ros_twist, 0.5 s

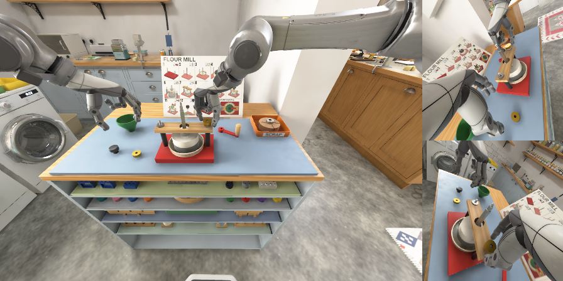R 536 22 145, 0 0 -100, 66 75 0, 22, tips 14 24 134, 17 78 135, 7 47 80, -11 43 71. L 504 281 157, 0 0 -100, -67 74 0, 70, tips 12 -8 134, 26 -93 136, 7 -94 135, -11 -43 71. Camera 140 3 383, 77 1 -63, 2 -100 0

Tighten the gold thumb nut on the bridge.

right_twist: {linear: {x: 0.000, y: 0.000, z: 0.000}, angular: {x: 0.00, y: 0.00, z: 0.00}}
right_gripper: {position: 0.012}
right_thumb: {thumb_x: 0.004, thumb_y: 0.016, thumb_z: 0.000}
right_index: {index_x: 0.002, index_y: -0.013, index_z: -0.001}
right_middle: {middle_x: 0.000, middle_y: 0.000, middle_z: 0.000}
right_ring: {ring_x: 0.000, ring_y: 0.000, ring_z: 0.000}
left_twist: {linear: {x: 0.000, y: 0.000, z: 0.000}, angular: {x: 0.00, y: 0.00, z: 0.00}}
left_gripper: {position: 0.069}
left_thumb: {thumb_x: 0.000, thumb_y: 0.000, thumb_z: 0.000}
left_index: {index_x: 0.000, index_y: 0.000, index_z: 0.000}
left_middle: {middle_x: 0.000, middle_y: 0.000, middle_z: 0.000}
left_ring: {ring_x: 0.000, ring_y: 0.000, ring_z: 0.000}
